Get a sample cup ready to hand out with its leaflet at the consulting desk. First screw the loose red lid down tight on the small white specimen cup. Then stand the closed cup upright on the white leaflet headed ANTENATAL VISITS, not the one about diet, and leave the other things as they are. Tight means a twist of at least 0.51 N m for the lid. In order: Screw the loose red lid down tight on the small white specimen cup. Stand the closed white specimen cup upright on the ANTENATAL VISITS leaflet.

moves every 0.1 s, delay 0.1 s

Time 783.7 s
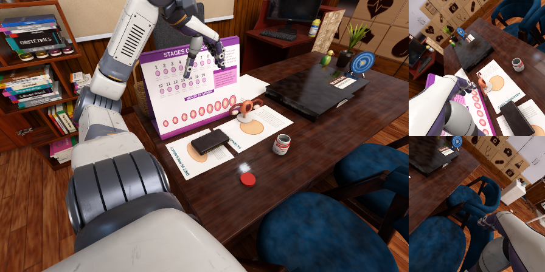C543 R590556292500600500585500553096t515488623i521606624m504606625r487607622l472604602e610533211 L500558379500600500415500447096t515512623i521394624m504394625r487393622l472396602e430573351 E558543

hold
L503503497499500499500
L508509491496501497500
L515516484494501495500
L521520478492502493500
L524523474490502491500
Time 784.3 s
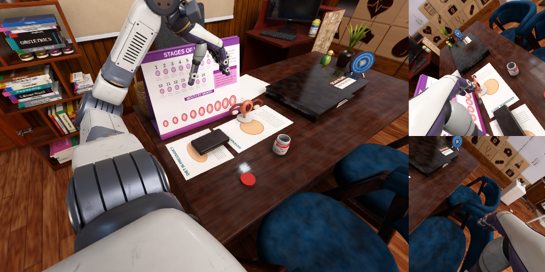C543 R590556292500600500585500553096t515488623i521606624m504606625r487607622l472604602e610533211 L504563374505600495415501448096t515512623i521394624m504394625r487393622l472396602e430576350 E558543

L525525472489502490500
L525526470489502490500
L525526468489502490500
L523526469489502491500
L520526474490502491500e500527484
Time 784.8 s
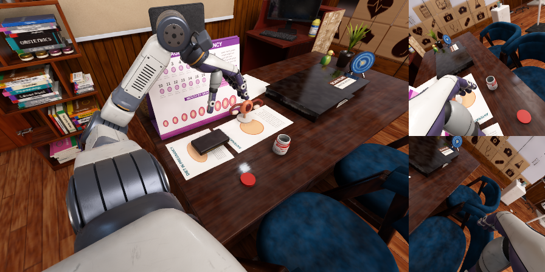C543 R590556292500600500585500553096t515488623i521606624m504606625r487607622l472604602e610533211 L517575358520595476413506451096t515512623i521394624m504394625r487393622l472396602e431589346 E558543

L517523479491502492500
L515517482493502494500
L511511487495501496500
hold
hold
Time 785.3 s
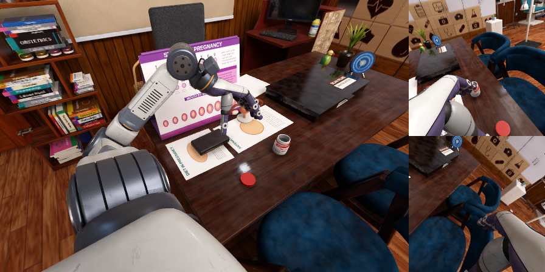C543 R589556292500600500585500553096t515488623i521606624m504606625r487607622l472604602e610533211 L525584349529589464413509452096t515512623i521394624m504394625r487393622l472396602e431599340 E558543

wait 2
L500500500
B500500503
B500500510
B500500520
B500500530
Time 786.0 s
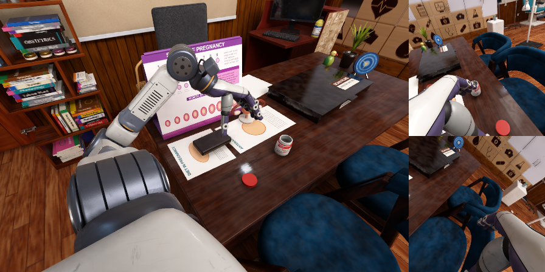C543 R590556292500600500585500553096t515488623i521606624m504606625r487607622l472604602e610533210 L525584349529589464413509452096t515512623i521394624m504394625r487393622l472396602e432600340 E558543

B500500540
B500500549
B500500556
B500500563
B500500570
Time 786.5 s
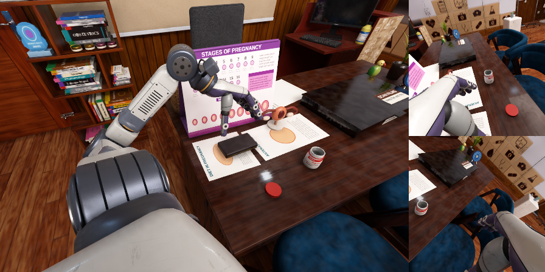C543 R589556292500600500585500553096t515488623i521606624m504606625r487607622l472604602e610533208 L525584349529589464413509452096t515512623i521394624m504394625r487393622l472396602e434600341 E558543

B500500575
B500500578
B500500581
B500500582
B500500581
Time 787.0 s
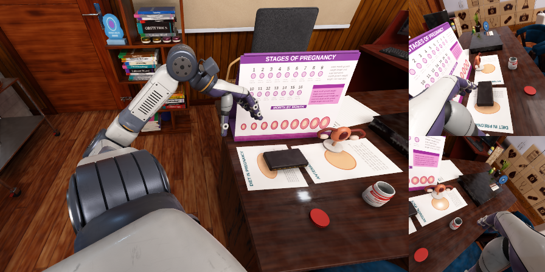C543 R589556292500600500585500553096t515488623i521606624m504606625r487607622l472604602e610533207 L525584349529589464413509452096t515512623i521394624m504394625r487393622l472396602e435600341 E558543

B500500580
B500500578
B500500574
B500500568
B500500562
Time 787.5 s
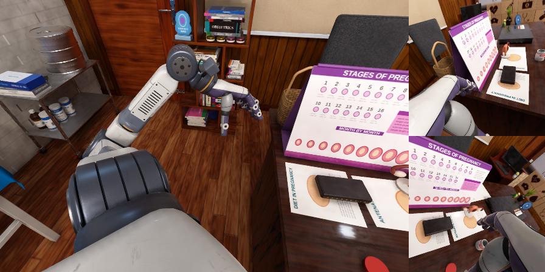C543 R590556292500600500585500553096t515488623i521606624m504606625r487607622l472604602e610533208 L525584349529589464413509452096t515512623i521394624m504394625r487393622l472396602e434600340 E558543

B500500553
B500500545
B500500536
B500500527
B500500517
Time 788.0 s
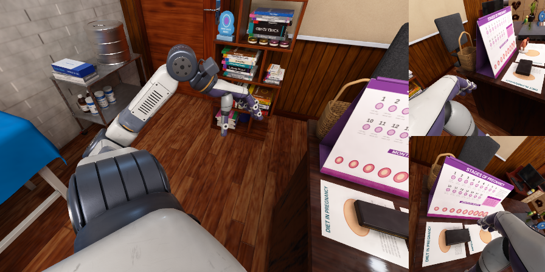C543 R590555292500600500585500553096t515488623i521606624m504606625r487607622l472604602e610533210 L525584349529589464413509452096t515512623i521394624m504394625r487393622l472396602e433600340 E558543

hold
hold
hold
B500500501 E494499
E476497
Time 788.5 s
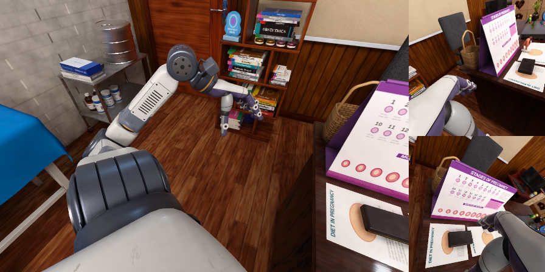C543 R589556292500600500585500553096t515488623i521606624m504606625r487607622l472604602e610533211 L525584349529589464413509452096t515512623i521394624m504394625r487393622l472396602e431600339 E558543

E449494
E418490
E389487
E364484
E348482
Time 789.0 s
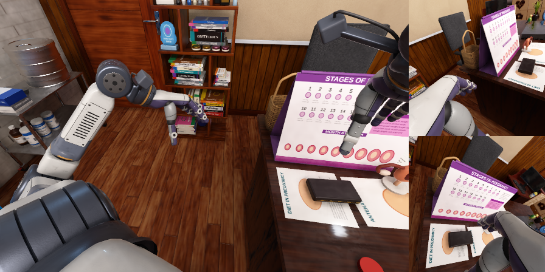C541 R561556320500600500560500580096t515488623i521606624m504606625r487607622l472604602e609534252 L481585350540589477436509424096t515512623i521394624m504394625r487393622l472396602e396601307 E537541

E339480
E338480
E345481
E360483
E383486
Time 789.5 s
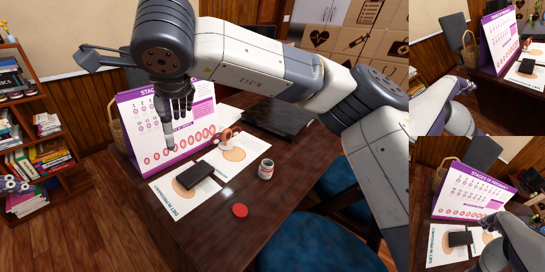C535 R473559335500600500481500598096t515488623i521606624m504606625r487607622l472604602e555536326 L397587295544589514514509401096t515512623i521394624m504394625r487393622l472396602e372603204 E489535

E413490
E446494
hold
hold
hold
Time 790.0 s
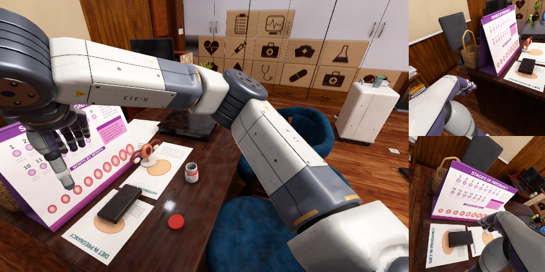C532 R435560317500600500445500584096t515488623i521606624m504606625r487607622l472604602e515537340 L379588252536589530550509414096t515512623i521394624m504394625r487393622l472396602e391604158 E467533

hold
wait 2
R505508503500498500500t500503501i500497501m500496500r500497500l500498501e511499504
R512518506500496500500t500511501i500488501m500488500r500488500l500491505e523497507
R521528510500493500500t500512501m500488500r500488500l500492504e537499511
R528535513500491500500t500512500i500489500m500489500r500489500l501493503e543509513
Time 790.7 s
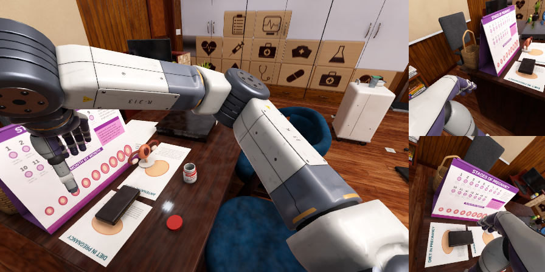C532 R436563318500600500443500582094t515492624i521600626m504601625r488602622l472601604e518537341 L379588251535589530550509414096t515512623i521394624m504394625r487393622l472396602e391604157 E466532

R532541515500490500500t500511501i500496501m500498500l501495502e548522515
R533545516500490500500t500503500i500497500m500496500r500496500l500498501
R533545517499489500500t500512500i500494500m500496500e549538510
R533544517499489500500t500498499i500500499m500498500e551539506
R533543516500489500500i500501500
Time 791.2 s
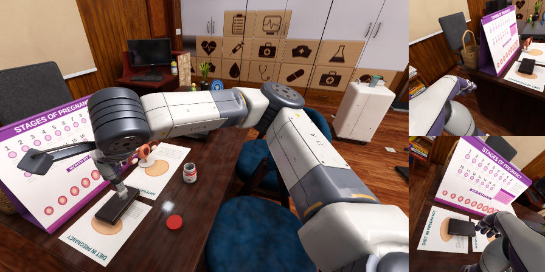C532 R451583325500600500430500571067t515507625i521589626m504590625r488590622l473591608e541548347 L379588251535589530550509414096t515512623i521394624m504394625r487393622l472396602e391604157 E466532

R533543514500490500500
R531543514500490500500
R529542514500490500500
R526539514500490500500
R524535512500491500500
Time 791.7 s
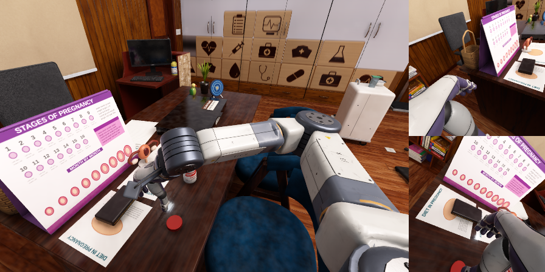C532 R467605333500600500418500557070t515504624i521590626m504590625r488590622l473592608e567563345 L379588251535589530550509414096t515512623i521394624m504394625r487393622l472396602e391604157 E466532

R522528511500493500500
R519523509500494500500
R511513505
R504505502
hold
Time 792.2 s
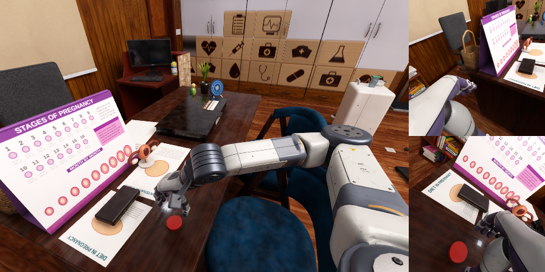C532 R477618337500600500412500547071t515504624i521590626m504590625r488590622l473592608e581568339 L379588251535589530550509414096t515512623i521394624m504394625r487393622l472396602e391604157 E466532

R500500500
hold
R500505500
R499513500
R499522500
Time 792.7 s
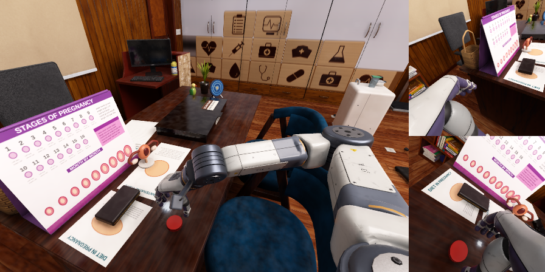C532 R477620337500600500412500547071t515504624i521590626m504590625r488590622l473592608e581568339 L379588251535589530550509414096t515512623i521394624m504394625r487393622l472396602e391604157 E466532

R498529500
R499530500
R501527500
R502522501
R501517500
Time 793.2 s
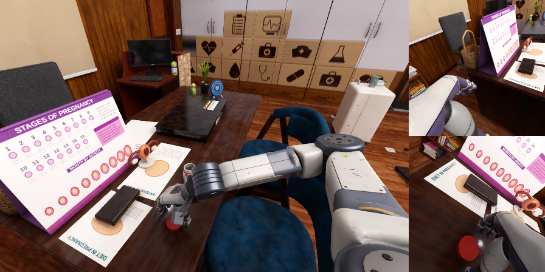C532 R477633337500600500412500547071t515504624i521590626m504590625r488590622l473592608e580573339 L379588251535589530550509414096t515512623i521394624m504394625r487393622l472396602e391604157 E466532

R500511500
hold
R500502500
hold
R500501500
Rt500506500i500497499m500495500r500495500l500495501
hold
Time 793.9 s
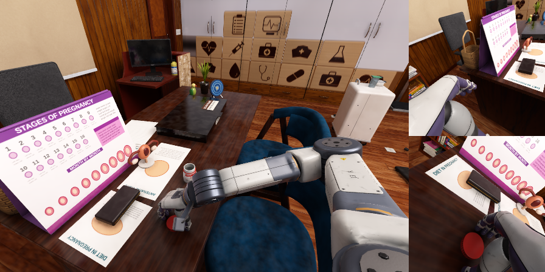C532 R477637338500600500412500547070t515504624i521590626m504590625r488590622l473592608e580575338 L379588251535589530550509414096t515512623i521394624m504394625r487393622l472396602e391604157 E466532

Rt500506500i500496500r500495500l500495500
Rt500505500i500494500m500495500r500495500l500496500
Rt500505500i500494500m500495500r500495500l500496500
Rt500504500i500495500m500495500r500495500l500495500
Rt500504500i500495500m500495500r500495500l500495500
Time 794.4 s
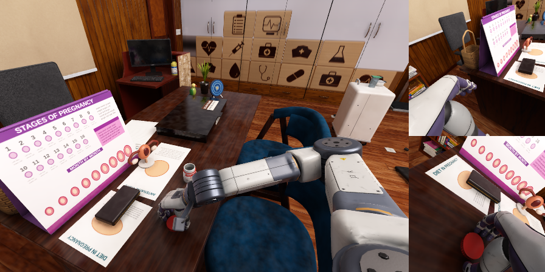C532 R477637338500600500412500547056t515512624i521582625m504584625r488582622l473583609e580575338 L379588251535589530550509414096t515512623i521394624m504394625r487393622l472396602e391604157 E466532

Rt500504500i500495500m500495500r500495500l500495500
Rt500504500i500495500m500495500r500495500l500495500
Rt500504500i500495500m500495500r500495500l500495500
Rt500499500i500501500m500495500r500495500l500495500
R500500500t500499500i500501500m500496500r500495500l500495500
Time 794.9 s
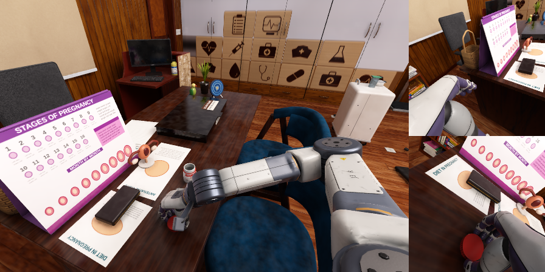C532 R477637338500600500412500547046t515515624i521577625m504576625r488574622l473575609e580575338 L379588251535589530550509414096t515512623i521394624m504394625r487393622l472396602e391604157 E466532

Rm500495500r500495500l500495500
Rt500508500i500497500m500499500r499500500l500501500
Rt501522497i500490499m500498499r500502500
Rt503534491i500483497m500494498
Rt503534490i499482496m500491497
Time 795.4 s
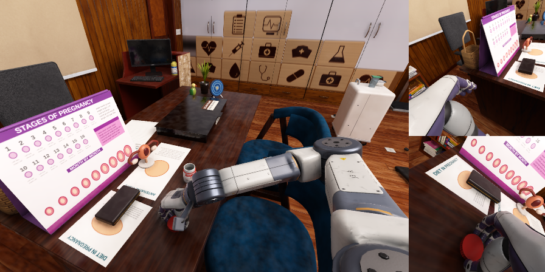C532 R477636338500600500412500547043t515517624i521577625m504574625r487570622l472572609e580575338 L379588251535589530550509414096t515512623i521394624m504394625r487393622l472396602e391604157 E466532

Rt503533490i499479496m501487497r500497500l500498500
Ri499478495
hold
R500500500m500487496
R500498500
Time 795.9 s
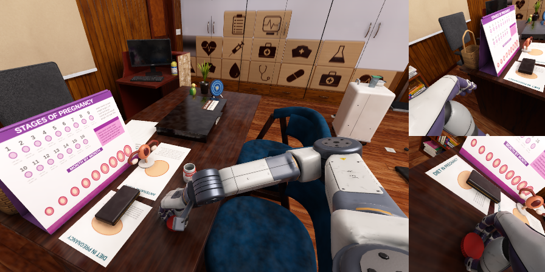C532 R477636338500600500412500547041t515520624i522577625m504575626r488568622l472571609e580575338 L379588251535589530550509414096t515512623i521394624m504394625r487393622l472396602e391604157 E466532

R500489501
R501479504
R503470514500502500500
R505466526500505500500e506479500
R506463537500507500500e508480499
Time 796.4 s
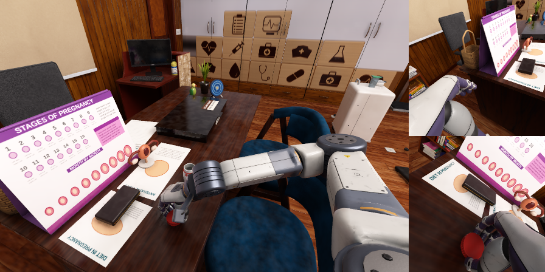C532 R478629340500600500412500548041t515520624i521577625m503574625r488568622l472571609e582572338 L379588251535589530550509414096t515512623i521394624m504394625r487393622l472396602e391604157 E466532

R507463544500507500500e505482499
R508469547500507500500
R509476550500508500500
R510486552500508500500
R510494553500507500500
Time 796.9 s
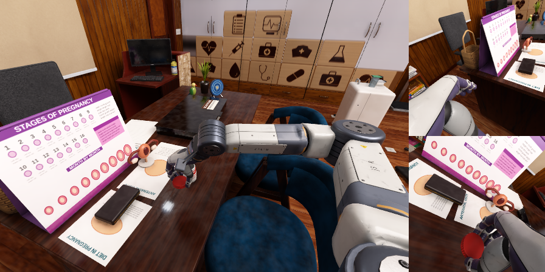C532 R481612361500600500419500558041t515520624i521577625m503574625r488568622l472571609e584564338 L379587251535589530550509414096t515512623i521394624m504394625r487393622l472396602e391603157 E466532

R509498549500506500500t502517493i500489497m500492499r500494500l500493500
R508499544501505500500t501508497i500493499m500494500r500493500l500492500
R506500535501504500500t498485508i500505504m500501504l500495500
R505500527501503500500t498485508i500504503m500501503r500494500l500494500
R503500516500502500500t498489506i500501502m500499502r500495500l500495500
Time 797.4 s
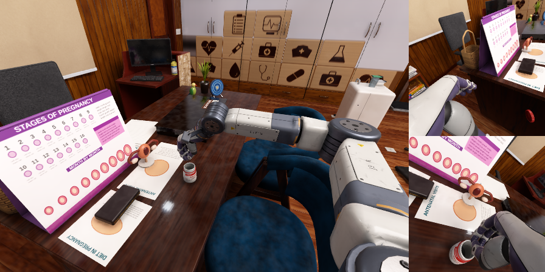C532 R486610384500600500425500566000t517547618i521559623m504558623r487562622l472564609e582563339 L379588251535589530550509414096t515512623i521394624m504394625r487393622l472396602e391603157 E466532

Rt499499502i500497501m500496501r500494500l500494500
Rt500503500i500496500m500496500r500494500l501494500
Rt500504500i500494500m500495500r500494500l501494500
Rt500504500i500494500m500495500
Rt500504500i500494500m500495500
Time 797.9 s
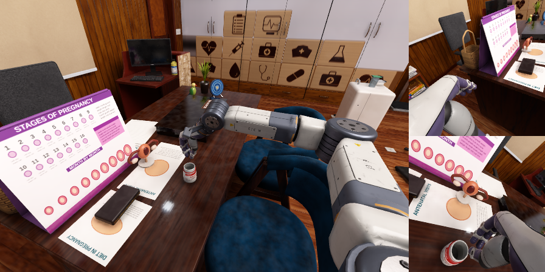C532 R486610388500600500426500567003t515539624i521557626m504555625r487553622l473555610e581563340 L379588251535589530550509414096t515512623i521394624m504394625r487393622l472396602e391603157 E466532

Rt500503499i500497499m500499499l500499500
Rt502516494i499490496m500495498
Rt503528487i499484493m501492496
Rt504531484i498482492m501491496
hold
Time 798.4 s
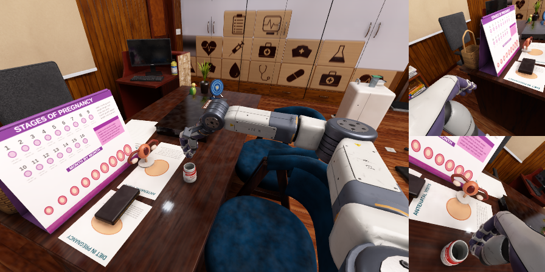C532 R487610388500600500426500567000t515546623i523552625m504550624r487551622l473553609e581563340 L379588251535589530550509414096t515512623i521394624m504394625r487393622l472396602e391603157 E466532

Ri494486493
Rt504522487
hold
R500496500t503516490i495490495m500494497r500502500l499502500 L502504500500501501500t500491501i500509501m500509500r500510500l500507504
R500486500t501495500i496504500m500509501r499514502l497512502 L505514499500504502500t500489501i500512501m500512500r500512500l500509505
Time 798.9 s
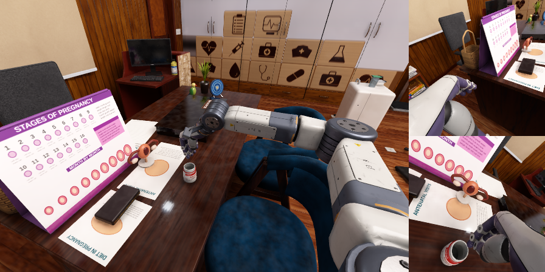C532 R487610388500600500426500567000t516554620i525547624m504550624r487551622l473553609e581563340 L379588251535589530550509414096t515512623i521394624m504394625r487393622l472396602e391603157 E466532

R500473498t500466506i497528503m499525502r500526502l498529502 L510526498500508503500t500487501i500513501m500512500r500512500l501509504
R499461496499500500500t500450506i500536502m500535502r500533500l501535499 L515538496500512504500t500496501i500501500m500501500r500505500
R500454492498501501500i500532502m499530502l502523497 L518546495500515506500t500482501i500508501m500504500r500505500l500504502
R503450485495502502500t500473500i499520499m501518499r501513498l502511497 L519551494500516507500t500498500i500500499m500501500l500502501
R506452479493504503500m501508499r500506499l501505498 L519551493499516507500t501483499i500509500m500506500
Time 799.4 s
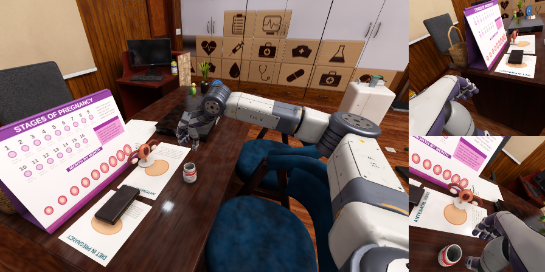C532 R486596387499600499426500568052t515513625i523580626m503581626r487584623l472587610e581560340 L385602249534591524536512407075t515496625i521408626m504405625r488407622l473406607e400613156 E466532

R508453476491504503500r500503499e507484496 L520552493499517507500t500506499i500499499m500502500
R509455475491504503500e506484496 L520551493499517507500m500502500
R510456475491504504500e507485495 L519552491500517507500i500497500
R509456473491504504500 L519553491500516507500
R507454471491504504500 L520554492500517507500t500501500
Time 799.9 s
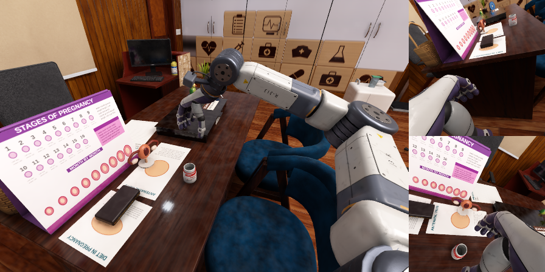C532 R490573375493599486431505572070t514504624i521589625m504589625r487590622l473588609e584553338 L394628245528595515506513401070t515495625i521410625m504410625r488410622l472408608e417621151 E466532

R506454471491504503500 L520555493499517507500
R506455472491504503500 L520554494499517507500
R506457473491504504500 L521554494499516507500
R506461475491503504500 L523556492500517507500
R506465479492503503500 L523556490500517507500
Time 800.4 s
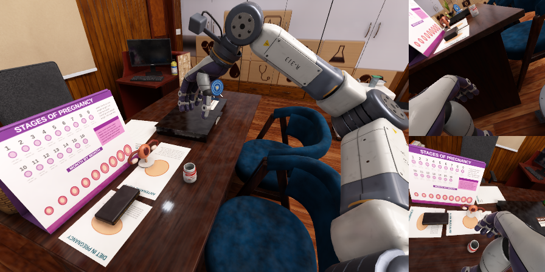C532 R493550360484595472436512576071t514504624i521589625m504589625r487590622l473588609e584546336 L404656241520598506476511404071t515496625i521410626m504410625r488410622l472408608e427622147 E466532

R505469483494502502500 L523557491500517507500e514503500
R504476488496502501500 L523557493500517507500e512506504
R502487494 L523557494500517507500
L522556495499517508500
R500501500499500500500 L520554495499516507500
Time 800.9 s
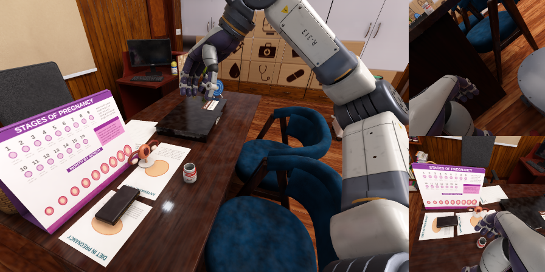C532 R495537352479591464438516577071t514504624i521589625m504589625r487590622l473588609e583542336 L415685237510600502448507415071t515496625i521410626m504410625r488410622l472408608e433624148 E466532

L518554494500514506500
L516554494500510504500e509511513
R500500500 L516554494500506503500e512513516
L515555494500503502500e513514518
L513554494e511514519
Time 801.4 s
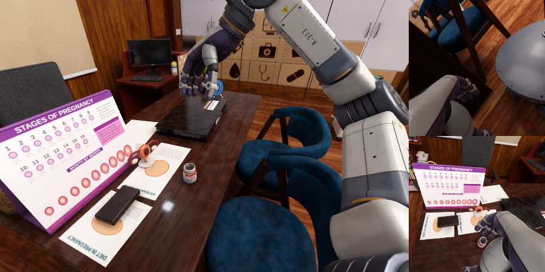C532 R495537352479591464438517577071t514504624i521589625m504589625r487590622l473588609e583542336 L424713234501600500431500428071t515496625i521410626m504410625r488410622l472408608e436630154 E466532

L511550496e509514521
L510543498e507513521
L508537499
L505526500
L503514500
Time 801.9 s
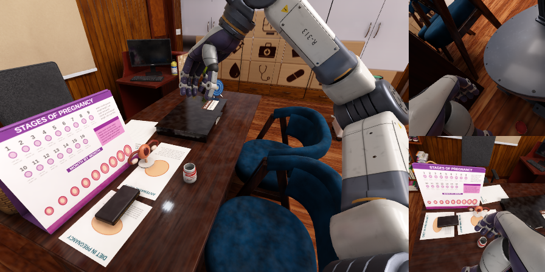C532 R495537352480591464438517577071t514504624i521589625m504589625r487590622l473588609e583542336 L429737233500600500430500429071t515496625i521410626m504410625r488410622l472408608e440636164 E466532

L500504500
hold
hold
hold
R500503500e501502499 L500503500e500504500
R500508500e501507499 L500508500e500508500
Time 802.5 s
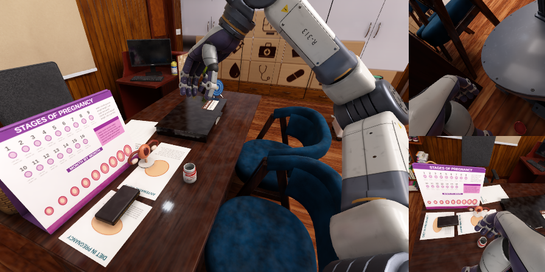C532 R495537352479591464438517577071t514504624i521589625m504589625r487590622l473588609e583542336 L430740233500600500430500429071t515496625i521410626m504410625r488410622l472408608e441637167 E466532

R500513500e501513499 L500513500e500514500
R500517500e500517500 L500517500e500518500
R500522500e501521500 L500522500e500521501
R500526500e502524500 L500526500e499523504
R500527500e502524499 L500527501e499523505
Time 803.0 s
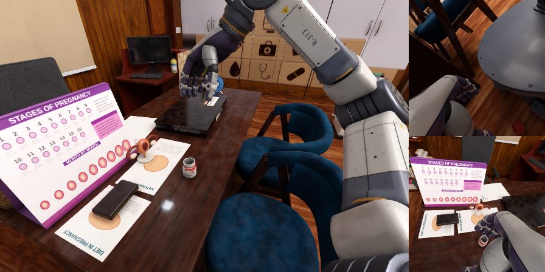C532 R495538352480591464438517577071t514504624i521589625m504589625r487590622l473588609e583541336 L430741232500600500430500429071t515496625i521410626m504410625r488410622l472408608e441636167 E466532

R500524500e501523500 L500524501e500523503
R500522500e500522500 L500521500e500522500
R500521500e500521500 L500521500e500522499
R500522500e500522500 L500523499e499523500
R500521501e500522500 L500521500e500522500
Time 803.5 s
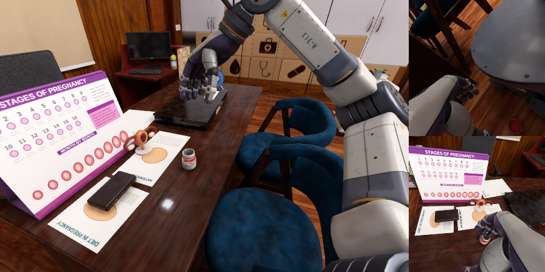C532 R495539352480591464438517577071t514504624i521589625m504589625r487590622l473588609e584541336 L430742233500600500430500429071t515496625i521410626m504410625r488410622l472408608e441637168 E466532

R500520500e499521500 L499520500e500521499
R500522500e500522500 L500521500e500522500
R500522500e500522500 L500522500e500522500
R500521500e500521500 L500521500e500522500
R500522500e500522500 L500522500e500523500
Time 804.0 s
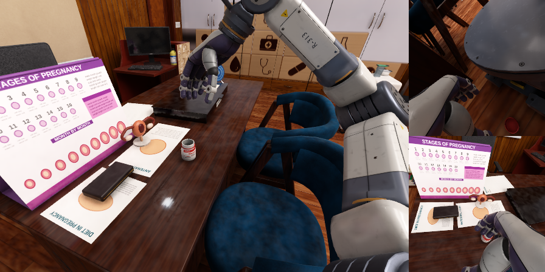C532 R495539352479591464438517577071t514504624i521589625m504589625r487590622l473588609e584541336 L430742233500600500430500429071t515496625i521410626m504410625r488410622l472408608e441637168 E466532

R499523500e500523500 L500523500e500523501
R500522500e500523500 L500523500e500523500
R500522500e500522500 L500522501e499523500
R500522500e500523500 L500522500e499523500
R500523500e500523500 L500522500e500522500
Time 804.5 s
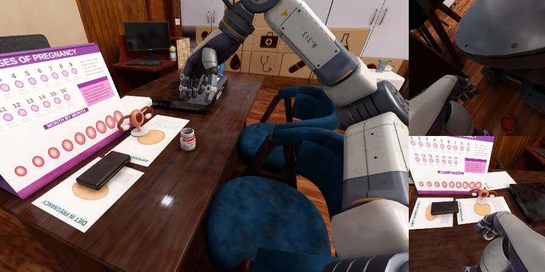C532 R495539352479591464438517577071t514504624i521589625m504589625r487590622l473588609e584541336 L430742233500600500430500429071t515496625i521410626m504410625r488410622l472408608e441637168 E466532

R500522500e500522500 L500522500e500522500
R500521500e500522500 L500522500e500522500
R500521500e500521500 L500521500e500522500
R500522500e500522500 L500521500e500522500
R500522500e500522500 L500521500e500522500
